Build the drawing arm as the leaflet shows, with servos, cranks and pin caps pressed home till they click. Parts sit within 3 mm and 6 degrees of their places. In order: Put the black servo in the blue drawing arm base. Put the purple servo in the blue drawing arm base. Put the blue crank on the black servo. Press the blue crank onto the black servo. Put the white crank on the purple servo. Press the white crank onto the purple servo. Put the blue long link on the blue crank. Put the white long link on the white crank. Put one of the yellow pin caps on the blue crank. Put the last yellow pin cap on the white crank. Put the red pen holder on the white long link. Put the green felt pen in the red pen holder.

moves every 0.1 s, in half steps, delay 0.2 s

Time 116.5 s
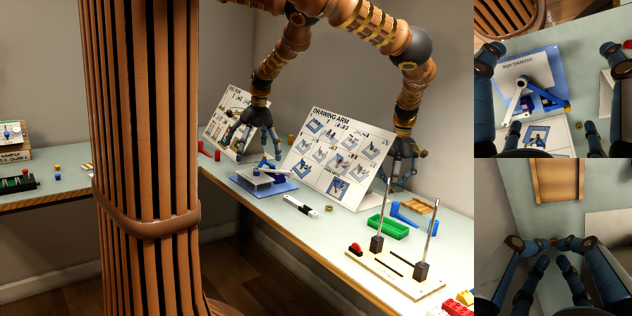C521 R652650601501600500406501534024t500478679i522500679m500522678r478500678e611522523 L518631621493600504412492546195t500610679i610500678m500390679r390500679e542499537

R498524496
R499536494500498503500 L497500500
R495532496
R496520499
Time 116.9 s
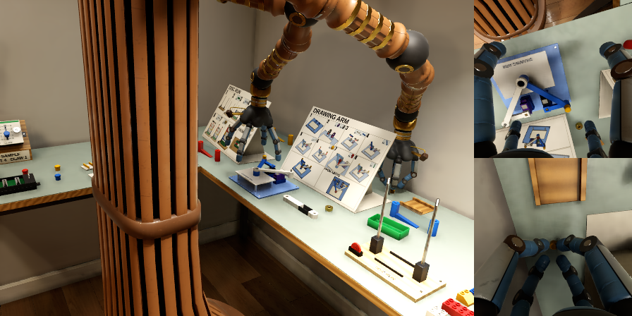C521 R653655601500600500406500534024t500478679i522500679m500522678r478500678e608526525 L518631621493600504412492546195t500610679i610500678m500390679r390500679e542499537

hold
hold
hold
Rt500506500i495500500m500496501r504500501
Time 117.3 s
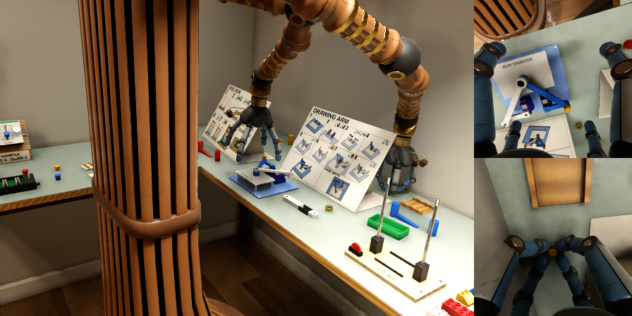C521 R652658601500600500406500534024t500478679i522500679m500522678r478500678e606529527 L518631621493600504412492546195t500610679i610500678m500390679r390500679e542499537

hold
Rt500506500i494500500m500495500r505500500
Rt500506499i494500499m500494499r506500499
Rt500506500i494500500m500494500r506500500
Rt500502499i498500499m500498499r501500499
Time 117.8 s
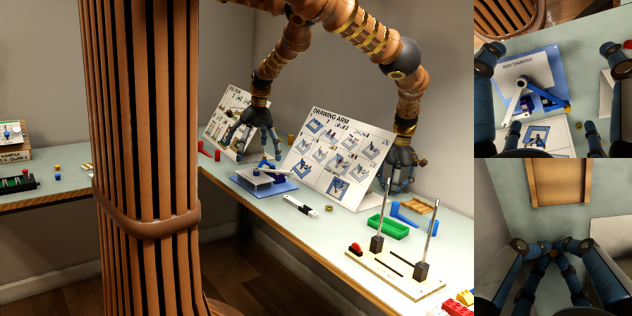C521 R652658601500600500406500534013t500485680i516500679m500518680r483500679e607529527 L518631621493600504412492546195t500610679i610500678m500390679r390500679e542499537

Rt500504497i494500496m500494496r505500496
Rr505500496
Ri495500497
Rr504500498
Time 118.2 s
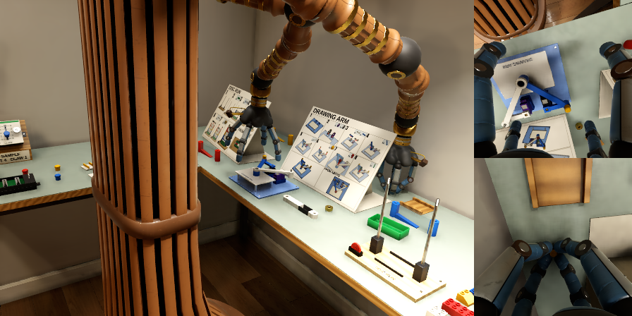C521 R652658601500600500406500534012t500486679i516500679m500517679r484500679e606529527 L518631621493600504412492546195t500610679i610500678m500390679r390500679e542499538

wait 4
R497498498
hold
hold
hold
R498474496500502500500
R501450486500504500500e528464473
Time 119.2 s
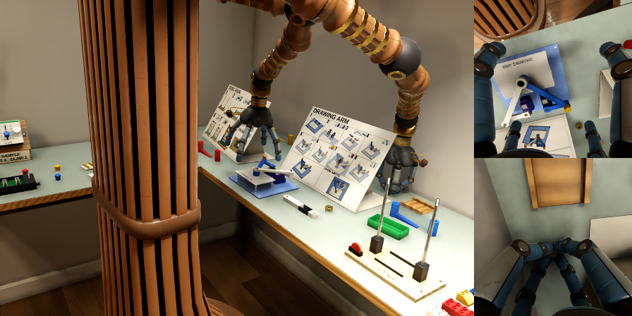C521 R652658600500600500406500534012t500486679i516500679m500517679r484500679e607529526 L518631621493600504412492546195t500610679i610500678m500390679r390500679e542499537

R512436454501508498500e545446441
R518436421500510500500e548446414
R522438396499514502500e543450397
R517446385499518502500e534456390
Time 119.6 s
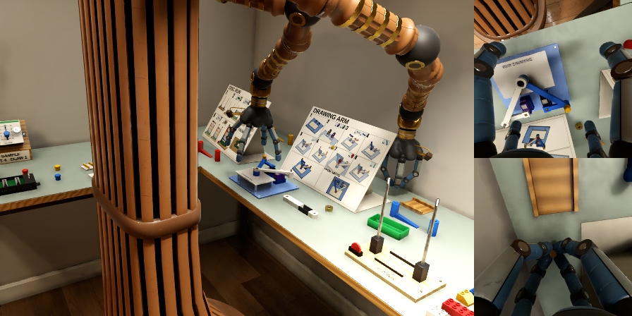C521 R655646591501600500408501539012t500486679i516500679m500517679r484500679e616517512 L518631622493600504412492546195t500610679i610500678m500390679r390500679e542499537

R504452380499522502500e526456387
R485456381499522502500e517454385
R461456387500524500500e511450387
R437454401501526498500e503446394
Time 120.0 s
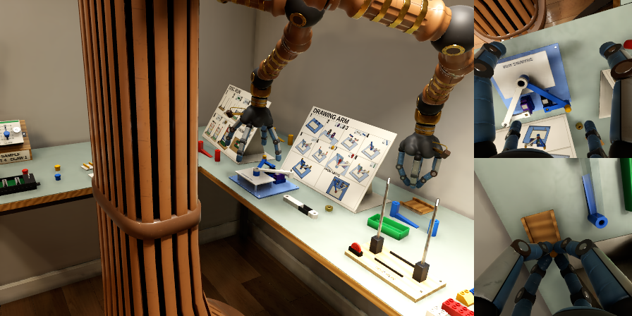C521 R656636565501600500415501552012t500486679i516500679m500517679r484500679e623505485 L518631621493600504412492546195t500610679i610500678m500390679r390500679e542499538

R410452426504526495500e498446408
R392450453506526492500e495454428
R381456482506526492500
R376462508506528495500
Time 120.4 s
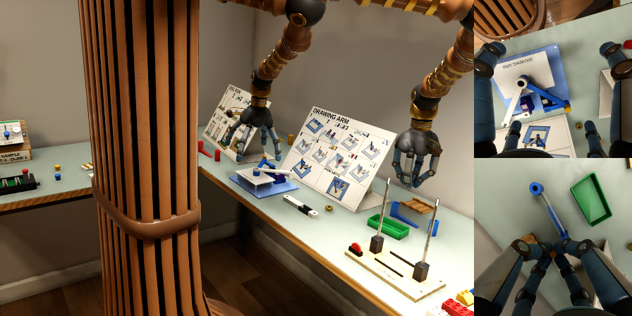C521 R639626549507600504427502568012t500486679i516500679m500517679r484500679e622493464 L518631621493600504412492546195t500610679i610500678m500390679r390500679e542499538

R376472534507528498500
R380480555507528500500
R384486563506528502500e503546545
R386488567508526503500
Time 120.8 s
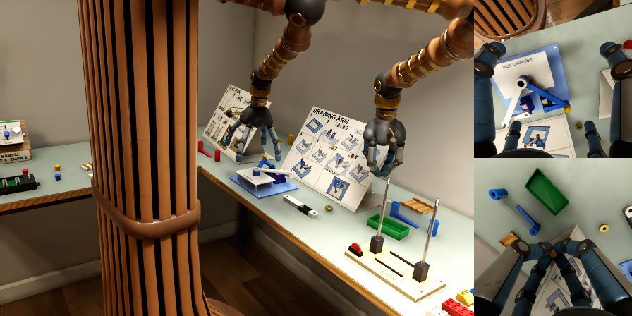C521 R613619555511599508443500582012t500486679i516500679m500517679r484500679e621497462 L518631621493600504412492546195t500610679i610500678m500390679r390500679e542499538

R386490567508524503500
R386490567508524503500
R389492569508524506500e489564570
R394496573507522508500
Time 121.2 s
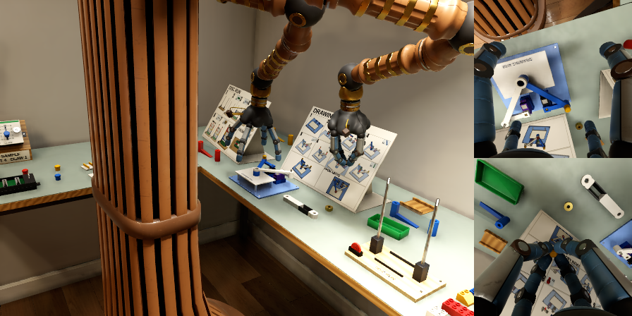C521 R589617570511599511460494591012t500486679i516500679m500517679r484500679e621510474 L518631621493600504412492546195t500610679i610500678m500390679r390500679e542499538

R401506580502520507500
R406514587500518507500i495501498r504499498
R410528588496516509500e465560609
R421544581493512510500e459552607
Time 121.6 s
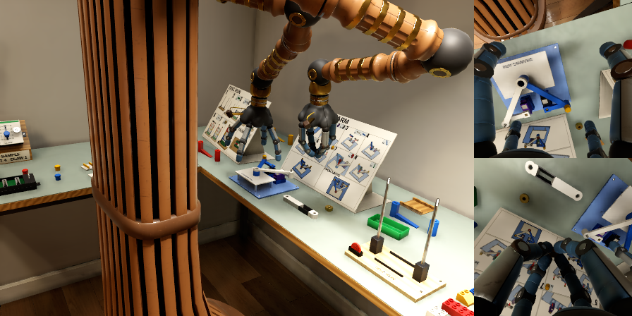C521 R567618588507599512476490597012t500486679i516500679m500517679r484500679e616525495 L518631621493600504412492546195t500610679i610500678m500390679r390500679e542499538

R445560556486508509500e460544585
R470566530484504508500e465536559 L497502500
R489554512492500504500e478524529 L497522500
R497534500 L497542500502500501500
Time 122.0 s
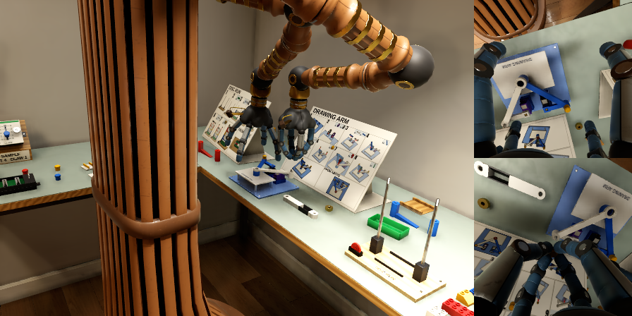C521 R554632600500600500483500599012t500486679i515500679m500517679r484500679e608534515 L518632622493600504412492546195t500610679i610500678m500390679r390500679e542499538

R498516499 L498548499
L498546499e485552496
R497500500500500500500 L497536500e480554487
L494524501e483542489
